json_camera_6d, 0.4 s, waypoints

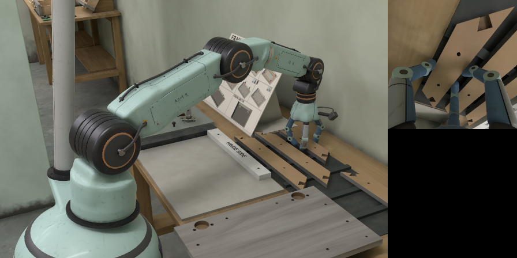R 353 47 1524, 5 91 41, -92 21 -34, 47, tips 0 -43 147, 17 18 143, -20 18 144. Base. Camera 699, -5 -91 -41
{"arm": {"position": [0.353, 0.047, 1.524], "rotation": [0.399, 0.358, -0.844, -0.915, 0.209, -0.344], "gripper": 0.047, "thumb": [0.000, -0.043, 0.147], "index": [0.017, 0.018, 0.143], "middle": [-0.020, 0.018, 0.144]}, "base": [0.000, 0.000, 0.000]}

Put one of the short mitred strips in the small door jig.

{"arm": {"position": [0.351, 0.036, 1.519], "rotation": [0.399, 0.358, -0.844, -0.915, 0.208, -0.344], "gripper": 0.032, "thumb": [0.000, -0.022, 0.142], "index": [0.009, 0.005, 0.138], "middle": [-0.013, 0.007, 0.139]}, "base": [0.000, 0.000, 0.000]}
